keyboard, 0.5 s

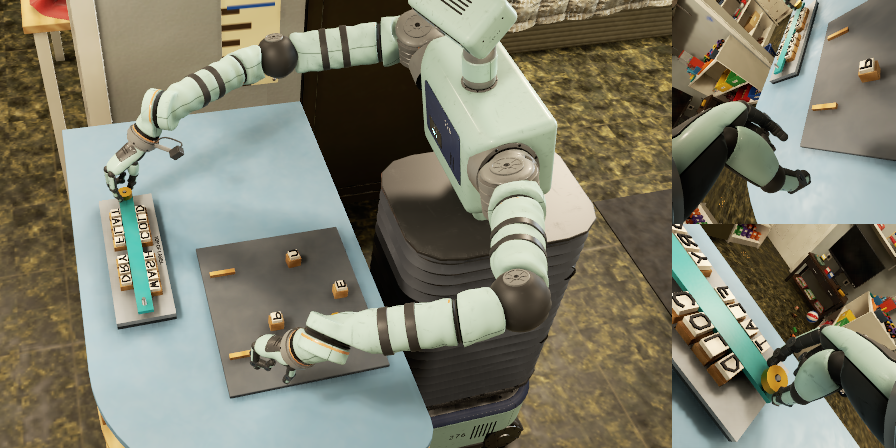R -344 1251 1263, -1 100 -1, -88 -1 -48, 8, tips 0 24 105, 25 53 106, 6 37 59. L -17 1203 805, 0 100 0, 90 0 -43, 27, tips 12 -12 104, 13 -67 105, 5 -36 62. Base. Camera 1308, 5 72 69, 100 -8 0

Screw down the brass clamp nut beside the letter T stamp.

R> z11 thumb 10 -12 0 index -10 11 0
